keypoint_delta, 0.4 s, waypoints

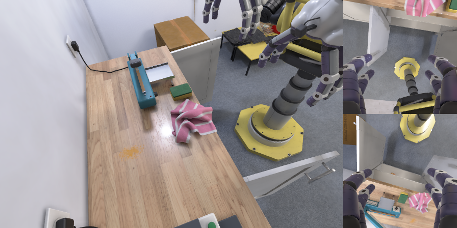R 218 379 769, -4 100 0, 60 2 -80, 182, tips 29 -104 235, 29 103 235, -29 103 235, -29 -103 235. L 374 415 448, -5 100 -1, -43 -1 90, 183, tips 29 104 235, 29 -104 235, -29 -104 235, -29 104 235. Camera 1469, -7 79 60, 100 8 0

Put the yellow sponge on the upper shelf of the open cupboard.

R487508513440483401510514579t500512500i500481500m500481500r500519500 L478510514489491476447501516t500489500i500519500m500519500r500481500
